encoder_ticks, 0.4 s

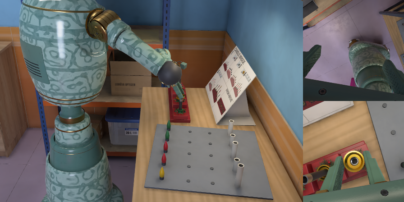R joints 25 64 -49 127 67 -118 -30, 370 -385 138, 27 -42 -87, -84 -55 0, 35. L joints 83 59 -91 119 110 -100 91, 398 262 211, 0 0 -100, 0 -100 0, 110. Torso joints 378. Base. Camera -768 -1257 849, 65 60 -47, 69 -72 1
2337,2781,1492,3491,2806,710,1702,35,2995,2724,1013,3402,3301,908,3086,110,378,0,0,2048

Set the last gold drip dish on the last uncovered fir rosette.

2328,2774,1485,3479,2781,728,1695,29,2995,2724,1013,3402,3301,908,3086,110,378,0,0,2048
